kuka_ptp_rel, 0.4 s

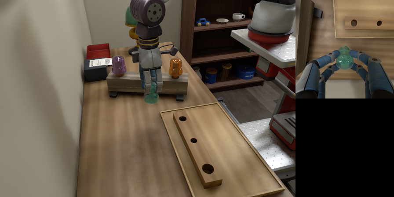R joints -18 44 97 0 39 -73, 775 186 167, 0 0 -100, -2 100 0, 22, tips 19 -18 145, 18 19 145, -18 18 145, -18 -18 145. Torso joints 530. Base. Camera 896 782 566, -15 -79 -59, -98 21 -5

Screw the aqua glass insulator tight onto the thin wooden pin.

PTP_REL {A1 8.32, A2 -6.61, A3 6.79, A4 -0.67, A5 -0.39, A6 -29.53}
GRIP(6.7)
